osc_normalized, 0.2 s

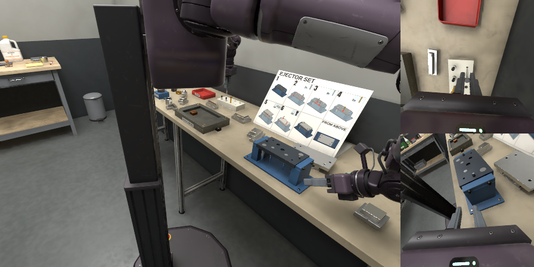R 409 -165 67, -39 72 -57, 92 28 -28, 26. L 366 690 113, 0 0 -100, 88 48 0, 11. Base. Camera -7 -592 510, 13 86 -49, 99 -15 1

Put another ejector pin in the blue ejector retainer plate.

[0.000, 0.000, 0.000, 0.000, 0.000, 0.000, 0.53, -0.002, 0.001, 0.099, 0.000, 0.000, 0.000, 1.00, 0.000, 0.000, 0.000]
